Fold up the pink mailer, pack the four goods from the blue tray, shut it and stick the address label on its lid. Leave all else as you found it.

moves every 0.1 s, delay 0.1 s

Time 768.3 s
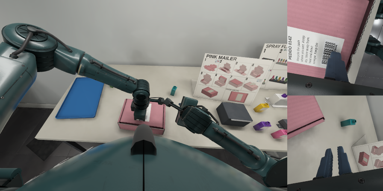C550 R545616328511571570528430566012e601603255 L499634321500600500484500401000e436537316 E500550

hold
hold
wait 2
R500501502
hold
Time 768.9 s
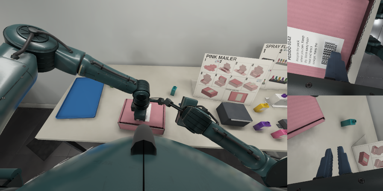C550 R545616328511571570528430566012e601603256 L499634321500600500484500401000e436537316 E500550

hold
hold
R501500500500500500540 L500494500500500500540
R501500500500500500540 L500482500500500500540e498487499
R500500500500500500540 L498474500500499500540e494482498
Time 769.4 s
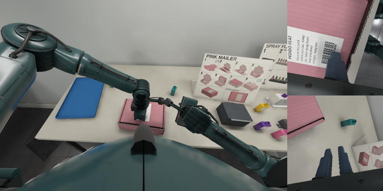C550 R545617328511571570528430566015e601603255 L499633321500600500484500401000e436536316 E500550

R500500500500500500540 L494474500500498500540e488480496
R500500500500500500537 L486478501500497499540
L478480504501496500540
R499500500 L468481505502494500540
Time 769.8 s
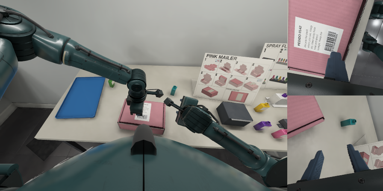C550 R545616328511571570528430566055e601603255 L494620321501600500487501401003e431528314 E500550

L460481506502491499540
L456480508502490499540e456483481
L454479508502490500540e458483478
L453478507502490500536e456485473
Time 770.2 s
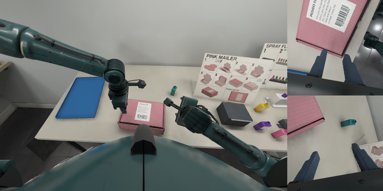C550 R545616328511571570528430566070e601603255 L477612325502600504500504400039e414522308 E500550

L453477506502490499500
L458479505502492499500e459502470
L465484505501493500500e469506476
L475489505501494501500e479504483
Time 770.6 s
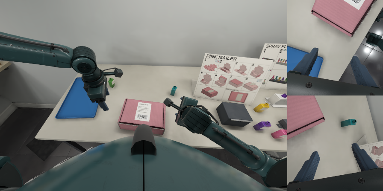C550 R545616328511571570528430566070e601603255 L458603327502600507514507401071e395518296 E500550

L484493504501496501500e488501489
L492497502
hold
hold
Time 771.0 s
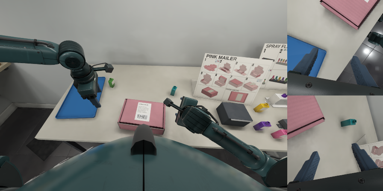C550 R545617328511571570528430566070e601603255 L452600329501600508519508402071e389520290 E500550

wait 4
R500500499 L500500500
hold
hold
hold
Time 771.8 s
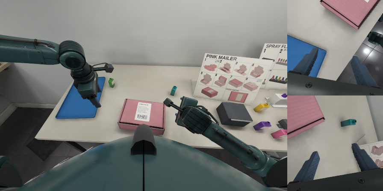C550 R545616328511571570528430566070e601603255 L452600329501600508519508402071e389519291 E500550

hold
hold
hold
hold
